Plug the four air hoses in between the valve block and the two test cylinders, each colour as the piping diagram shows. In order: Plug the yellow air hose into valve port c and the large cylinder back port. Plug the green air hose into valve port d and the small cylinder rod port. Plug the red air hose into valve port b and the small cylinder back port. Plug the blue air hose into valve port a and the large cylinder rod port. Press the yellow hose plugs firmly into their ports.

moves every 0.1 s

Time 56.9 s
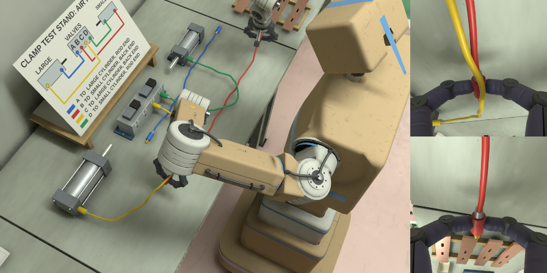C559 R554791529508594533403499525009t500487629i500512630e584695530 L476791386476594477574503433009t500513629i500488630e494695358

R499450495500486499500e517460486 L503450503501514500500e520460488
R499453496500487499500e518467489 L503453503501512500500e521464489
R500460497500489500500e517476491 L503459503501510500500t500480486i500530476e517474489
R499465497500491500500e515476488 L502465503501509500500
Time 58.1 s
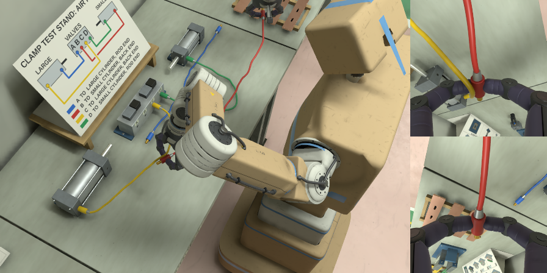C559 R553764527500594534400501499008t500487629i500512630e597674523 L477764388471595487555505416008t500512630i500487631e506676349

R503500501
hold
R503499501
hold
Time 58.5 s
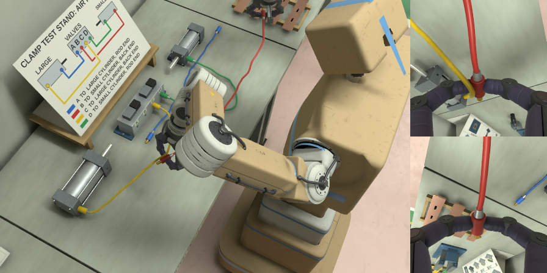C559 R553764527500594534400501499008t500487629i500512630e597674523 L477764388471595487555505416008t500512630i500487631e506676349

hold
hold
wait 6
B505497500
B515493499
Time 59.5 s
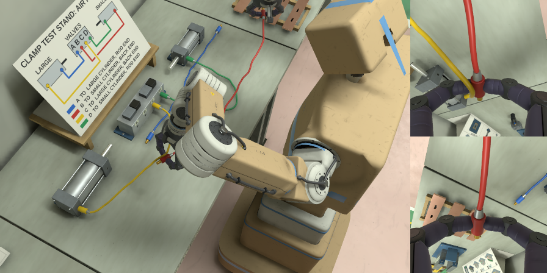C559 R553763528500594534400500499008t500487629i500512630e597674524 L476764388471595487555505416008t500512630i500487631e505676350

B524488499
B529486499
B528486499
B520490499
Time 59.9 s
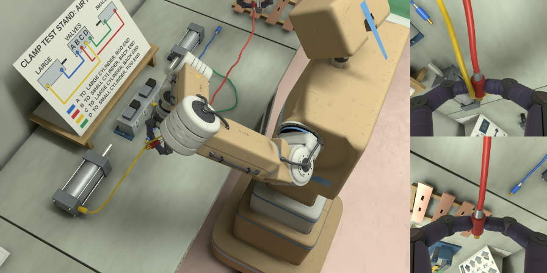C559 R545764539501594534400501499008t500487629i500512630e590674533 L468764400472595486554504416008t500513630i500488631e498676360

hold
hold
hold
hold
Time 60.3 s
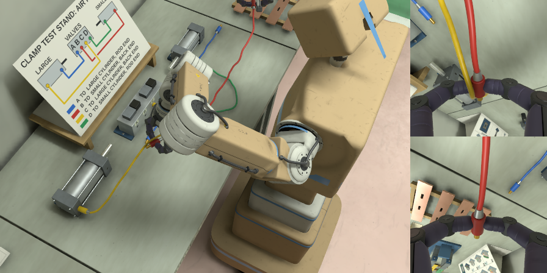C559 R545763539500594534400500499008t500487629i500512630e589674535 L469764400471595487554505416008t500513630i500488631e497676361

hold
Rt500518488i500471476
hold
hold
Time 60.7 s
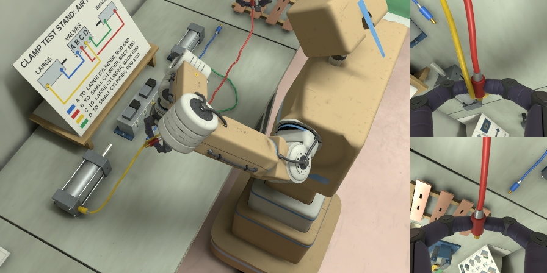C559 R545764540500594534400501499008t500487629i500512630e589674535 L468764401471595487554505416008t500513630i500488631e496676362

hold
hold
L501498500
hold
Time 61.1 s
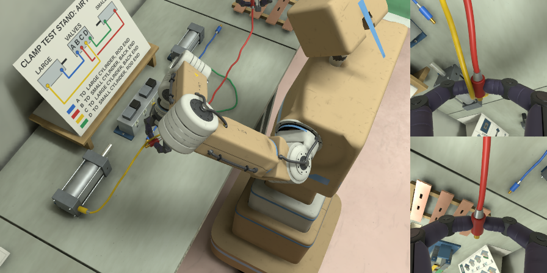C559 R545764540500594534400501499008t500487629i500512630e589674535 L468764400471595487554505416008t500513630i500488631e496676361

R500499499500498500500 L503498504500502500500
R494499495500491500500 L507499515501509500500
R489499492500484500500 L509499524502515501500
R487499491500481501500 L511498530503518501500
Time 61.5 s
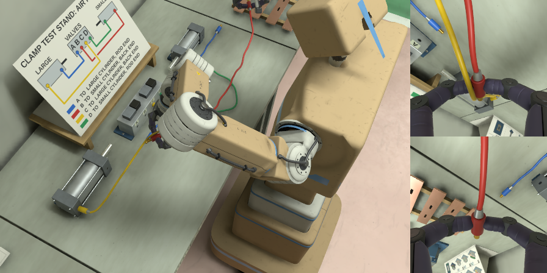C559 R541764537495594534401501484008t500487629i500512630e588674535 L469764406470595492542506409008t500513630i500488631e496676363

R487499492500481501500 L513497532503518501500
R487499493499482501500 L512497530502518501500
R485499492499482500500 L510499528502518501500
R485500492500481500500 L509500527503519501500e500500509
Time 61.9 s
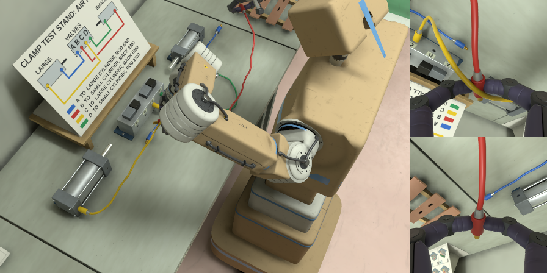C559 R534764534486594531409500458008t500487629i500512630e587674535 L473764420468595503517509402008t500513630i500488631e496676367

R487502492500481501500 L508501525503518500500e499501507
R488504494500481501500 L507503524503518500500e497505505
R487508495500481501500 L505507524503518501500e494509506
R484516497500482500500e490517510 L503515526503518501500e491514510
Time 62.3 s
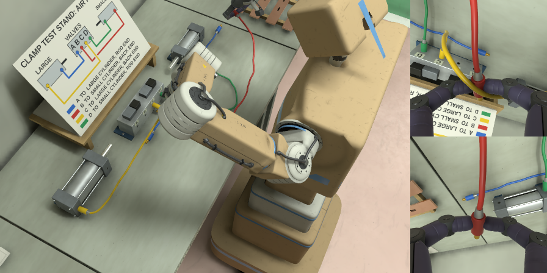C559 R528767531478594526424500435008t500487629i500512630e586676536 L475767430469594515490513401008t500513630i500488631e495678370

R481524499500483500500e485524512 L499524527503517500500e487519513
R480536502500484501500e482531514 L493536524502516500500
R480544505500484501500e483539517 L489544519502515501500
R482547507500485501500e486547520 L487547515503514501500
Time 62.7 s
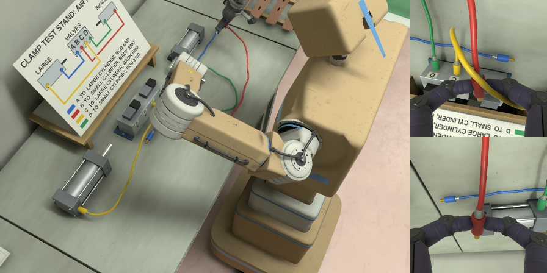C559 R519783532473594520441500419008t500487629i500512630e579689542 L472783440474593524468515406008t500513630i500488631e489688376

R485544508500487501500e489544516 L487545512503513501500e481542503
R487539506500490501500e489536509 L488541508502510501500e483542502
R489533505500494501500e491532506 L489534505501506501500e488535503
R492528505500496501500e493529505 L491528504501503500500e491532501
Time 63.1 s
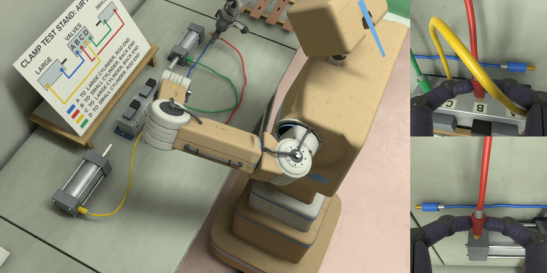C559 R513800535470594516452500412008t500487629i500512630e575704546 L466799444477593529456517412008t500513630i500488631e483703378

R495521504500497501500e495522502 L493521503501502500500e493526500
R497510502e496512500 L497511501
R499501500
hold
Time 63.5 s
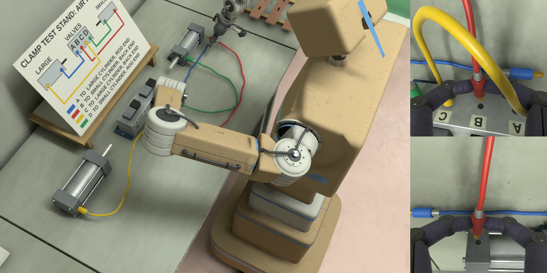C559 R512804536469594515454499411008t500487629i500512630e574710547 L465804445477593530455517412008t500513630i500488631e481710377

hold
L500499499
hold
R500498498 L501499499500501500500
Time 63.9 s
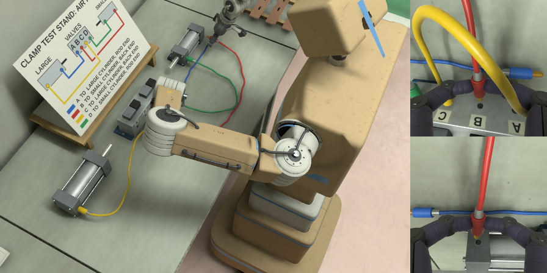C559 R512804536469594515454499411008t500487629i500512630e574710547 L465804445477593530455517412008t500513630i500488631e481710377

hold
hold
hold
R497498501499499497500 L497498501499501499500
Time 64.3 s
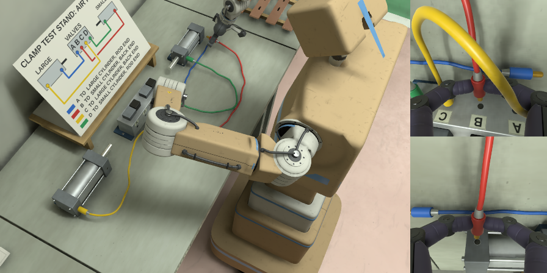C559 R511804536470594515454499411008t500487629i500512630e574710547 L465804445477593530455517413008t500513630i500488631e481710377

R493498503498498495500 L494496502499503497500
R491498504497498496500 L492496503499503497500
R493498503 L492497503
R495498502 L495498503
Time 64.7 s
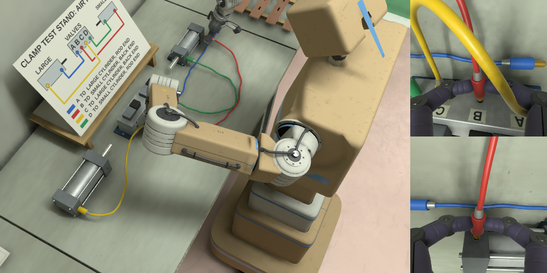C559 R508804537474596512456499410008t500487629i500512630e571710545 L461803446481594529453518414008t500513630i500488631e482710378

R495499502t500517489i500471475 L496498503
R495499503 L495499503
R494499503 L494500503
hold
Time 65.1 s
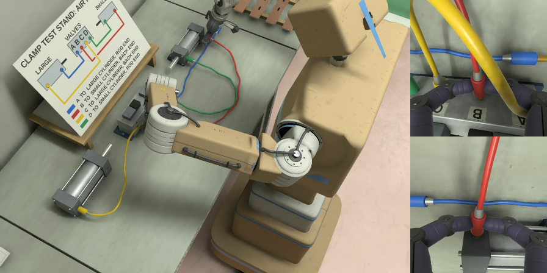C559 R506804538474596512456499410008t500486629i500512629e570711544 L460804447481594529452518414008t500513630i500488631e482711380

R496498502 L497498502
hold
L498498501
hold
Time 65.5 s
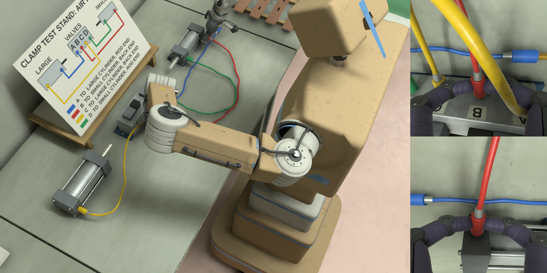C559 R506804538474596512456499410008t500486629i500512629e570711544 L459804448481594529453518414008t500513630i500488631e482711380

L499498500
R496498502 L497498502
R493498504 L494498503
R491498505500500500500 L492498504
R490497505 L491498505
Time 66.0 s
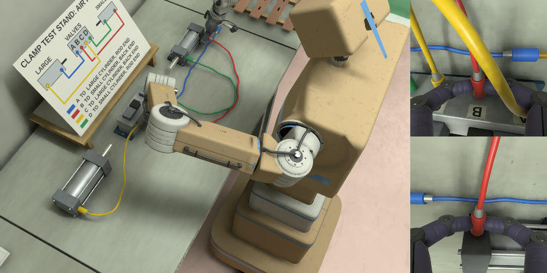C559 R505804538475596511456499410008t500486628i500512629e569711543 L458804448482594529452517414008t500513630i500488631e482711381

Rt500518487i500472478
L492498504
R494498503 L494498503
hold
hold
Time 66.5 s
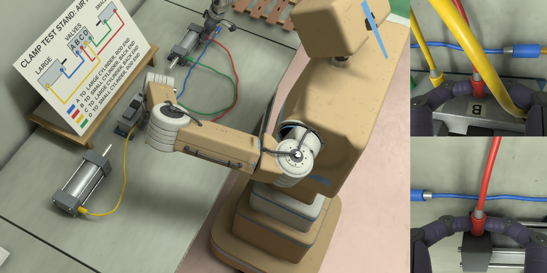C559 R504804539475596511456499410008t500487628i500512629e568711543 L457804449482594529452518414008t500513630i500488631e482712382

R499498500 L500498500
R502498498 L503498498
R503498498 L504498498
hold
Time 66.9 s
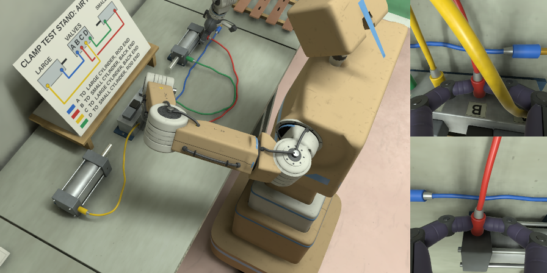C559 R504804539474596512456499410008t500487628i500512629e569711544 L457804449481594529453518414008t500513630i500488631e482711381

hold
R501498499t500514491i500477485 L502498499i500531475
R500498499t500505497i500491496 L501499500t500485489i500524482
Rt500499500i500501500 L501498500t500496496i500508494
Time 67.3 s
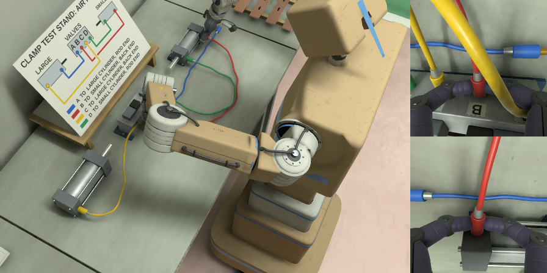C559 R504804539474596512456499410010t500485629i500512630e569711544 L458804449481594529453518414009t500513630i500488631e482711380

R500498500t500497500i500503500 L501497500t500505500i500495499
R500496500t500496500i500505500 L501495499t500506500i500493499
R501492499t500490501i500511500 L502492499t500505500i500493500
R504485497t500492501 L504485497t500504500
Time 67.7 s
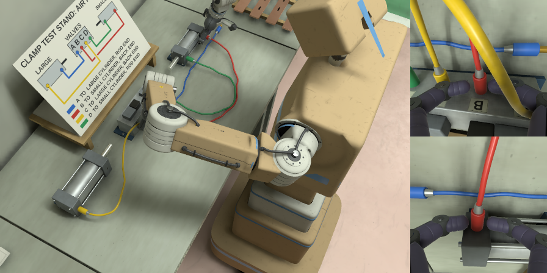C559 R504802539474596512456499410025t500478630i500519630e569710543 L458802449481594530453518414021t500519630i500482630e482710380

R508479496t500496501i500506501 L507479496i500499501
R513474494 L512474493e503481494
R516473492500501500500 L516473490500499500500
R518482494500508500500 L515482488499496500500t500499500
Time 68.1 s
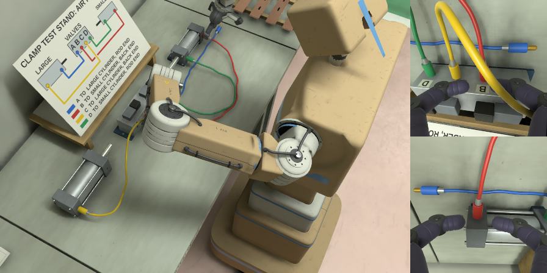C559 R510792537474596512454499411030t500476630i500523631e574704545 L463791446480593530454518413023t500521630i500481631e483703376

R518492498500515499500 L512493487498494500500
R517499501501519499500e498496497 L509499487497492501500
R516499501501520500500 L508500487497492501500t500499500
R515499503501520500500 L507500487498492501500t500499500
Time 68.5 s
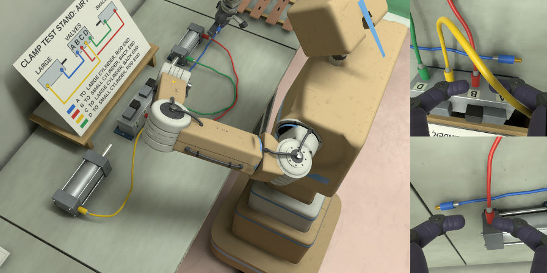C559 R516792537478596520432499426030t500476630i500523631e575702545 L466791440476594524463514408022t500520630i500481631e483700375

R513500505501520500500 L504500487498492501500
R509501507501520499500 L501501489498492501500t500499500
R505501508501519500500 L499502492498492500500
R503501509501519500500 L497502493497492501500
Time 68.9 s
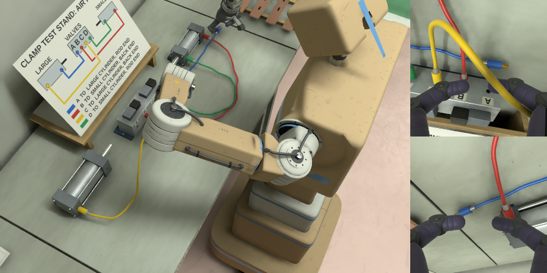C559 R519793541485595526414500449030t500476630i500523631e573703544 L466792436473595518474511404021t500519630i500481631e484700376

R502502509501520500500 L496502495497492501500
R500502510501520500500e487502490 L495502495498492501500
R499501510501519500500e486497487 L494502495498492501500
R498501512501519500500e487499488 L493502495498492501500
